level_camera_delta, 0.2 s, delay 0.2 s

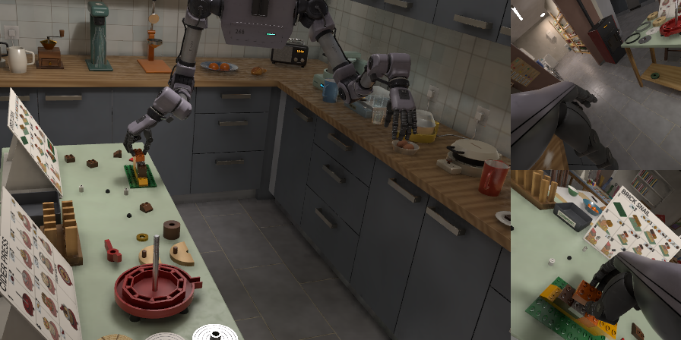R -350 782 1850, 0 100 -1, -92 0 -39, 25, tips 14 26 124, 22 66 125, 5 66 125, -12 43 56, -28 40 51. L 509 551 1691, 0 100 0, -9 0 100, 96, tips 15 12 123, 26 -105 124, 5 -106 125, -16 -106 122, -40 -102 103. Base. Camera 1730, 4 40 92, 99 -10 0

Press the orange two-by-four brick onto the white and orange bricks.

R503510515501508500486t506539483i498479493m500481492r500500500l500500500 L500500500
